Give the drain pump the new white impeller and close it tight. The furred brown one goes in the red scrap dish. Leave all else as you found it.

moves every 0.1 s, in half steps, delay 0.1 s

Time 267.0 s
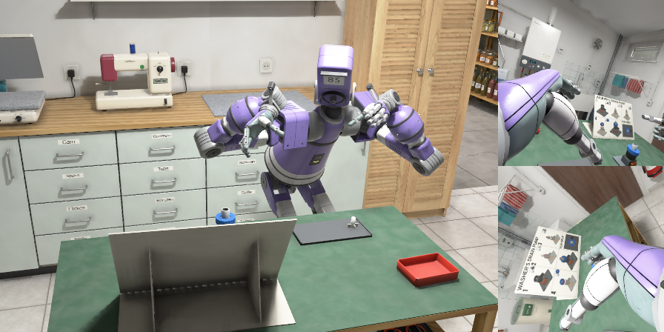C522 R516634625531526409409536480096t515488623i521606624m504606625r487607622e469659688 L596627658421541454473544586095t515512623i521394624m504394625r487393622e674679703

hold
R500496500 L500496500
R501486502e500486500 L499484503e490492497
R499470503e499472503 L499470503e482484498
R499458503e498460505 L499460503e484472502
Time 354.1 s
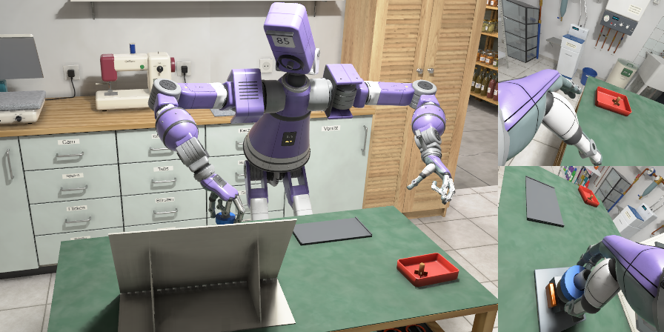C522 R487683593499600500595501469066t515506624i524587625m507587626r490542558e436610661 L646674620444564448432500573095t515512623i524394624m507394626r490460566e671624734

R501500502500394500500r500499505
R500502500500390500500r500499504
R499500498501392502500
R500500500501394502500r500500501
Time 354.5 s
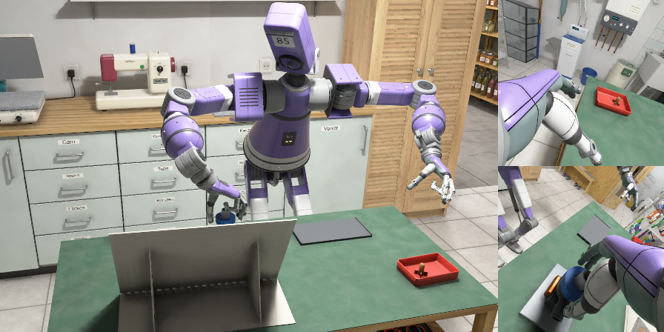C522 R487683593501600500589500545073t515502624i524591625m507591626r490541565e450614646 L646674620444564448432500573095t515512623i524394624m507394626r490460566e671624734

R500500500499392503500r500500501
R498502501499394503500e571508462
R497500499500390504500
R497500499500394504500
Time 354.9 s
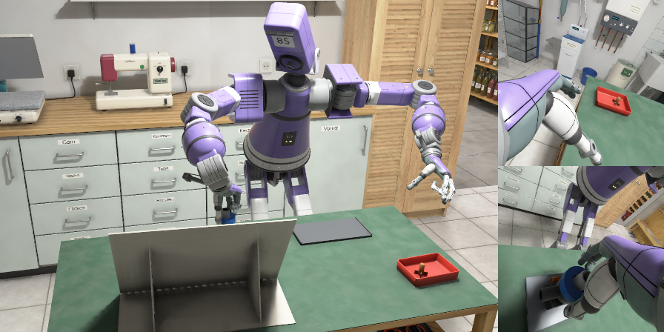C522 R488683593502600500531500595073t515502624i524591625m507591626r490540566e467615635 L646674620444564448432500573095t515512623i524394624m507394626r490460566e671624734

R497498499499390503500
R497498499499392503500e507476502
R497498499499392503500
R497500497499394503500
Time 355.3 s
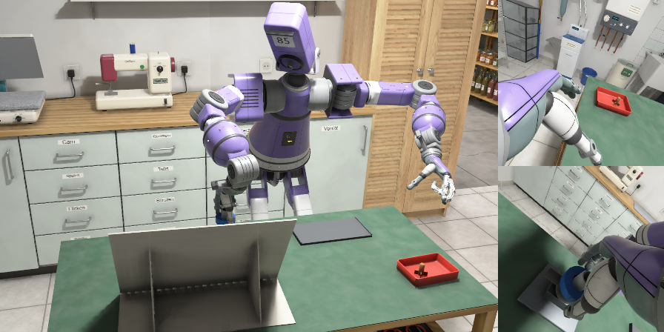C522 R487683593501600500454500589073t515502624i524591625m507591626r490540566e473611634 L647674620444564448432500573095t515512623i524394624m507394626r490460566e671624734

R499500498498394501500e472474515
R501500497498396501500
R499500498500394500500
R500498500500392500500e450478530
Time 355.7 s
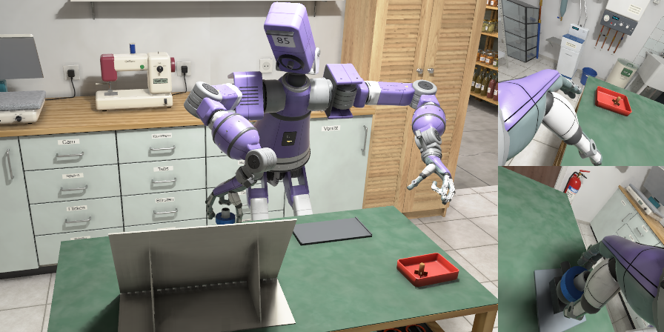C522 R487683593500600500405500530073t515502624i524591625m507591626r490540566e468605637 L646674620444564448432500573095t515512623i524394624m507394626r490460566e671624734

R500500500500392500500
R500500500500394500500
R500500500500396500500
R500500500499394498500t500505500i500495500m500495500
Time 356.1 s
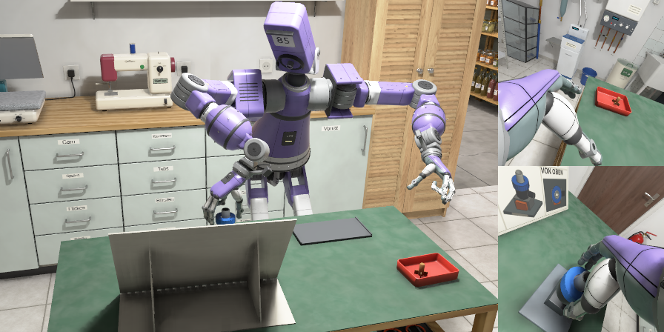C522 R487683593500600500412500452073t515502624i524591625m507591626r490540566e456601645 L646674620444564448432500573095t515512623i524394624m507394626r490460566e671624734

R500500500499394498500
R500500500499396498500t500509500i500491500m500491500
R500502500500394500500m500493500e431532572
R497500499499414498500i499498500m500498499r500500499
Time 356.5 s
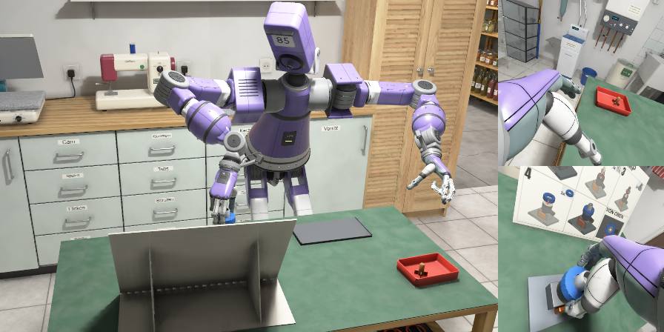C522 R488683593500600500472500404063t515508624i524586625m507586626r490540566e440603658 L646674620444564448432500573095t515512623i524394624m507394626r490460566e671624734

R497498497499456498500t500499500i500499500m500498500r500499500
Rt500499500i500495500m500499500
Ri500495500m499500500r500500501
Ri500499500m500499500
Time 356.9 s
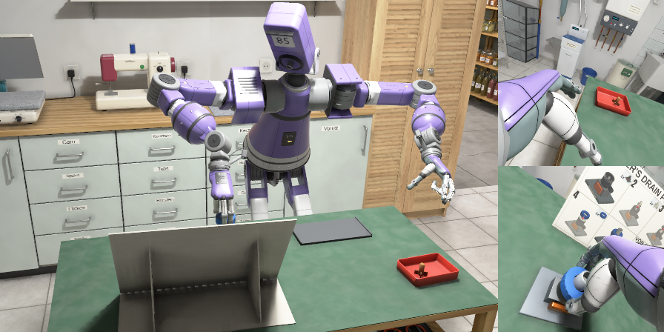C522 R488683593500600500512500401057t515509625i524582625m507582625r490540566e434606665 L646674620444564448432500573095t515512623i524394624m507394626r490460566e671624734

Rt500506500i499500500m500497500r500501499
Rt500511499i499497499m500495499r500500497
R498502501t500514499i499495500m500494499
Rr500500497
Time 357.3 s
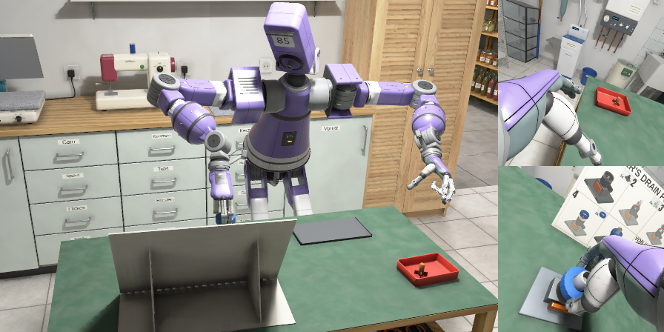C522 R488683593500600500511500401054t516511625i523580625m506580625r490541565e434606665 L646674620444564448432500573095t515512623i524394624m507394626r490460566e671624734

Rt500514499i500493500m500493499r500500497
Ri500493499
Rr500500497
R497502499500504500500r500501497
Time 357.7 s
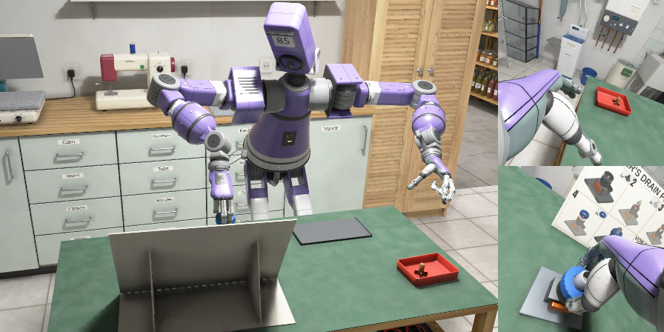C522 R487683593500600500511500401052t516512625i524579626m506579625r490540561e434606666 L647674620444564448432500573095t515512623i524394624m507394626r490460566e671624734

R498502501500538500500t499512499i499495500m500494499
R498502501502578499500t499511499m500495499r500501497
R497502499500598500500t499510499
R497502499501606502500i499495499r500501498
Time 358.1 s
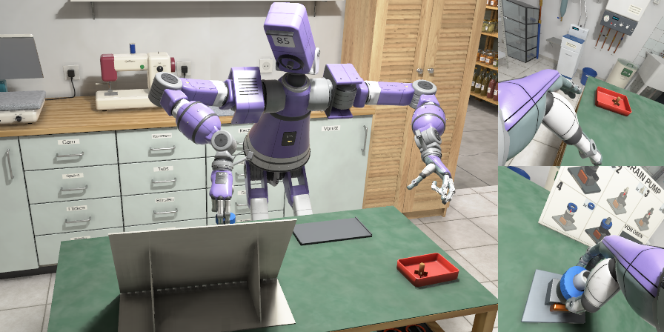C522 R487683593501600500483500401052t516512625i524579626m507579625r490541558e437604661 L646674620444564448432500573095t515512623i524394624m507394626r490460566e671624734

R498502501501608502500m499496499e579484428
R498502501501610502500t500510499i500497499r500501499
R498502501500608500500
R498502501500606500500
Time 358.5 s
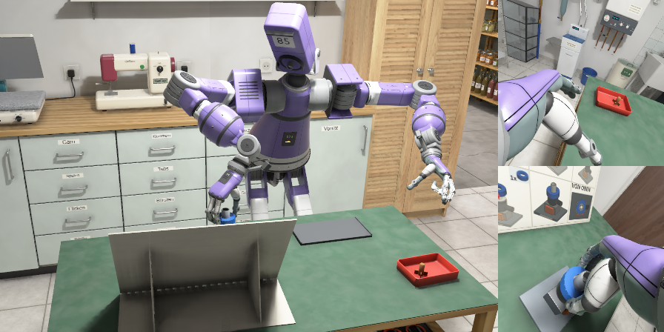C522 R487683593500600500418500442053t515511624i524578625m506579625r490542556e453600647 L647674620444564448432500573095t515512623i524394624m507394626r490460566e671624734

R498500501501606502500e558522460
R499500503501606502500i499497500
R501502502500606500500
R500500500500606500500
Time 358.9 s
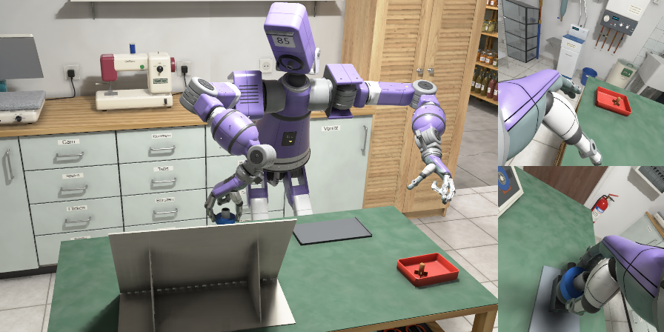C522 R487683593500600500402500518053t515511624i524578625m506579625r490543556e466604638 L647674620444564448432500573095t515512623i524394624m507394626r490460566e671624734

R500500500500606500500
R500500500500606500500e515536490
R500500500500606500500
R500500500499606498500
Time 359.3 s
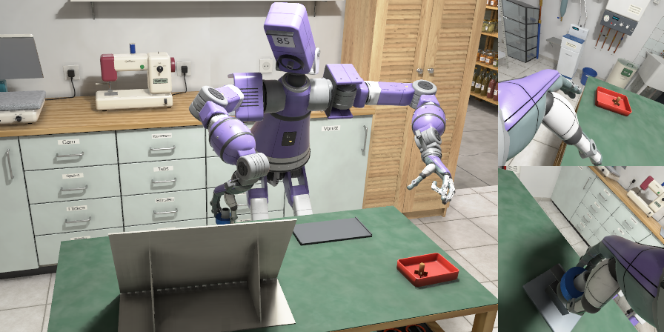C522 R487683593500600500444500583053t515511624i524579625m506580625r490543556e473610634 L646674620444564448432500573095t515512623i524394624m507394626r490460566e671624734

R500500500500606500500
R500500500500606500500
R502500499500606500500e445512524
R502500499497608499500t504508500
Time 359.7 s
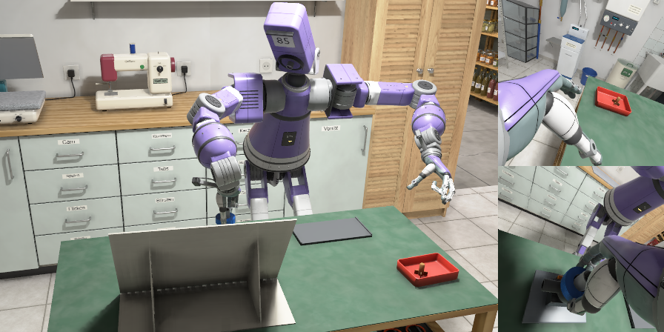C522 R487684593499600500519500598053t513512624i524579625m506580625r490543556e470615634 L646674620444564448432500573095t515512623i524394624m507394626r490460566e671624734

R500500500500606500500t507508500i498495500
R498500501500610500500
R497500499499610498500e408488568
R498502501499608498500
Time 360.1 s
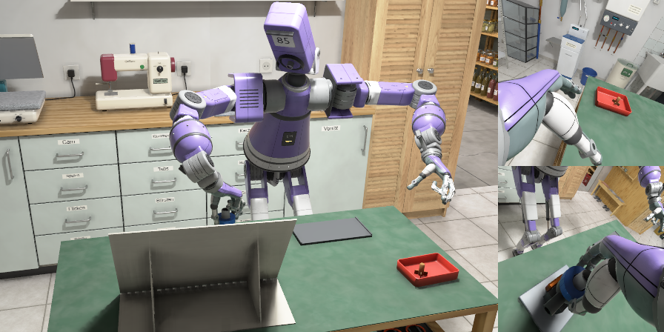C522 R488684593499600500583501555053t512512624i524580626m506580625r490543556e454614643 L646674620444564448432500573095t515512623i524394624m507394626r490460566e671624734

R497500499498608501500
R500500500498606501500e432492578
R500500500497572499500
R500500500497530497500
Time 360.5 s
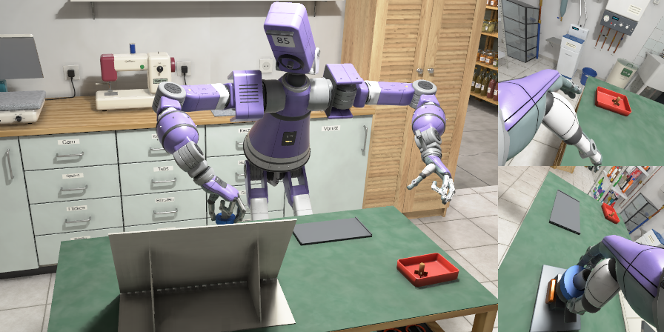C522 R487684593499600501598501480053t514512624i524580626m506580625r490543556e438612658 L647674620444564448432500573095t515512623i524394624m507394626r490460566e671624734

hold
hold
R499504498
R499506498500506500500t506514499i498492499m500492499r500500501
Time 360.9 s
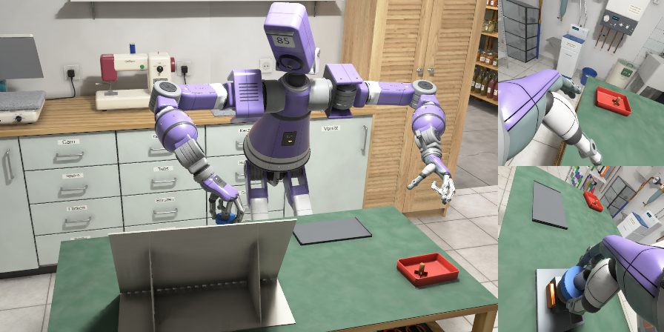C522 R488684593500600500595500467053t514512624i524579626m506580625r490543556e435612661 L646674620444564448432500573095t515512623i524394624m507394626r490460566e671624734

R497506499501534502500t507521497i498489498m500489498
R497506499501564502500t507522497i498488498
R501504502500562500500t504512499i499494499m499495499
R501502502499536498500t503500500i499500500m499500500r500500499
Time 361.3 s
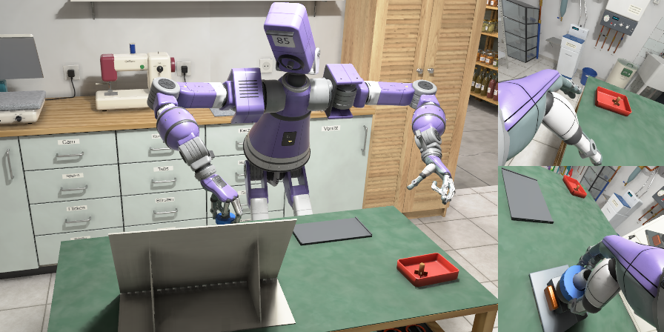C522 R487684593500600500581500442051t510513624i524579625m507579625r490543557e434610664 L647674620444564448432500573095t515512623i524394624m507394626r490460566e671624734

Rt506498501i500502501m499501500
Rt507497501i500502501m500502500
Rt504498500i500502500m500502500
Rt501498500i500503500m500503500
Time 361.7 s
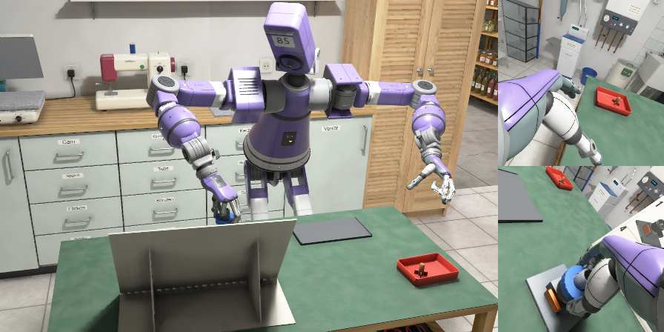C522 R488684593500600500575500434056t514509624i524581626m506581625r490543556e433608666 L646674620444564448432500573095t515512623i524394624m507394626r490460566e671624734

Rt500493500i500509499m500508500r500499503
Ri500509500m500509500r500499505
Rt501495500r500499505
Rr500499506
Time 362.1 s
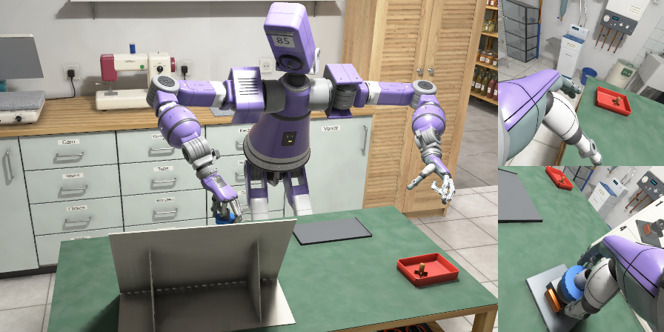C522 R488684593500600500575500434071t514503625i524590626m506589625r490542559e433608666 L646674620444564448432500573095t515512623i524394624m507394626r490460566e671624734

R502498499r500499505
Rr500499504
hold
Rr500500501
R500498500r500500501
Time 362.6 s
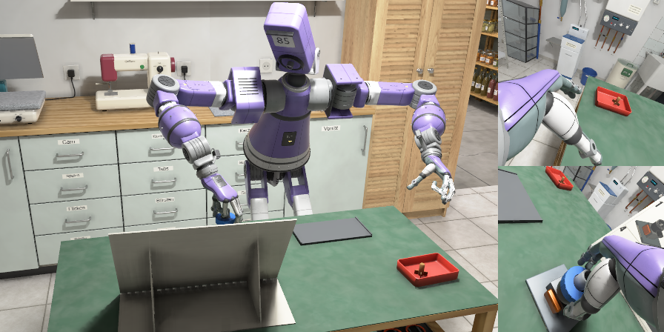C522 R488684593500600500575500434073t515502624i524591626m506591625r490540565e433608666 L646674620444564448432500573095t515512623i524394624m507394626r490460566e671624734

R500476500
R501450504t500497500i499503500m500503500
R504436520t500496500i499504500m500504500
R504440539t500498500i500502499m500503500
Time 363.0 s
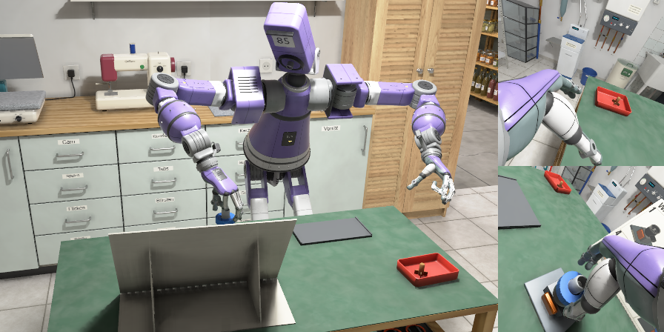C522 R488677593500600500575500434076t515501624i524593626m506592625r490540566e433606667 L646674620444564448432500573095t515512623i524394624m507394626r490460566e671624734

R504450559t500494500i500506499m500506500
R506464571t500498500i500503500m500503500
R506480554t500493500i500508500m500508500
R503490529t500492499m500509500
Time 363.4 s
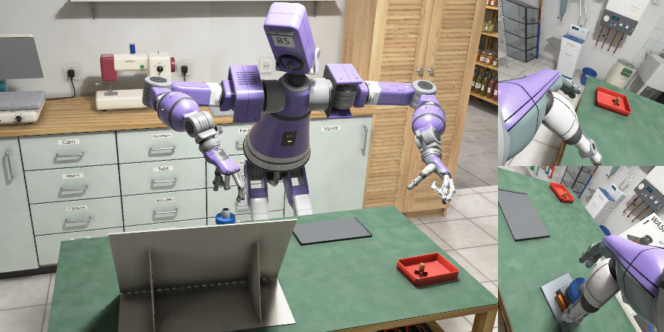C522 R489667606501600499575499434086t515496624i524598625m506598625r490540566e426611678 L646674620444564448432500573095t515512623i524394624m507394626r490460566e671624734

R502496516i500505499
R503496514i500504499
R501496514
R503494514500498500500
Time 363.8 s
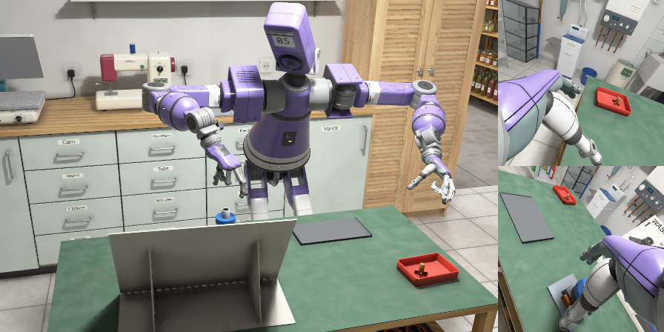C522 R490666609500600500575500434096t515488623i524605624m506606625r490540566e424616682 L646674620444564448432500573095t515512623i524394624m507394626r490460566e671624734

R508494514e500486504 Le500500500
R503494514e499462509 Le498500501
R495494510e499468513
R494498507
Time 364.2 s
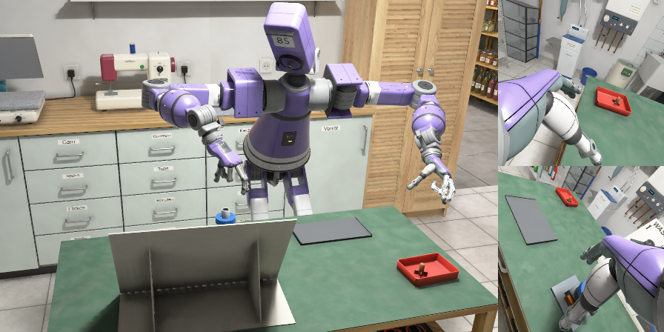C522 R490665612500600500576500435096t515488623i524606624m506606625r490540566e424614684 L647674620444564448432500573095t515512623i524394624m507394626r490460566e671624734

hold
hold
hold
hold
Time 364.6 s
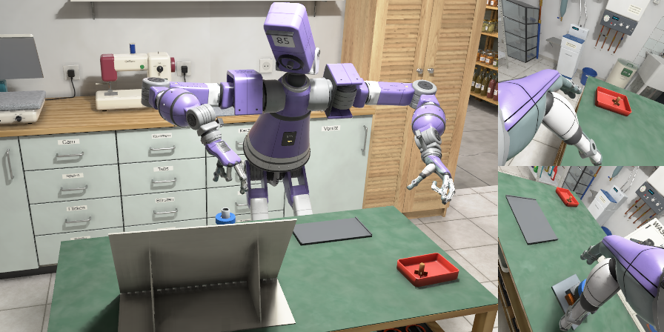C522 R490665613500600500576500435096t515488623i524606624m506606625r490540566e424613685 L646674620444564448432500573095t515512623i524394624m507394626r490460566e671624734

hold
hold
hold
hold
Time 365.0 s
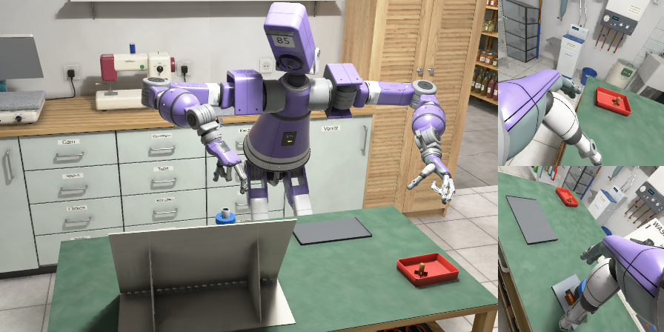C522 R490665613500600500576500434096t515488623i524606624m506606625r490540566e424613685 L646674620444564448432500573095t515512623i524394624m507394626r490460566e671624734

hold
hold
hold
hold
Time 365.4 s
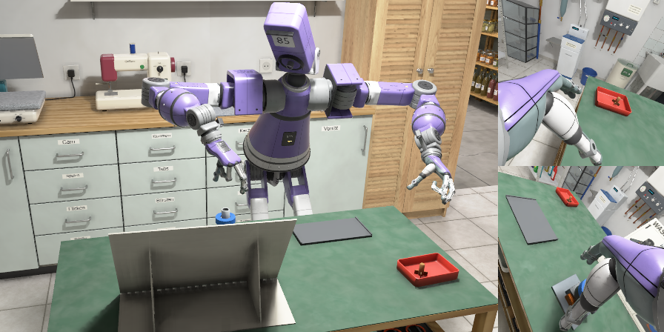C522 R490665613500600500576500434096t515488623i524606624m506606625r490540566e424613685 L646674620444564448432500573095t515512623i524394624m507394626r490460566e671624734

done
